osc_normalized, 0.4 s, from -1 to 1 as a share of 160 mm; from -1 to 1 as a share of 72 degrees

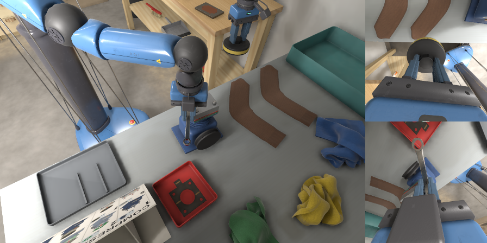R 699 -103 1076, 0 0 -100, -89 -46 0, 13. L 689 299 1107, 0 0 -100, -60 -80 0, 36. Base. Camera 878 -437 1589, -29 49 -82, 86 51 0

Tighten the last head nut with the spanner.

[-0.004, 0.007, 0.002, 0.000, 0.000, 0.000, 1.00, 0.000, 0.000, 0.000, 0.000, 0.000, 0.000, 1.00, 0.000, 0.000, 0.000]
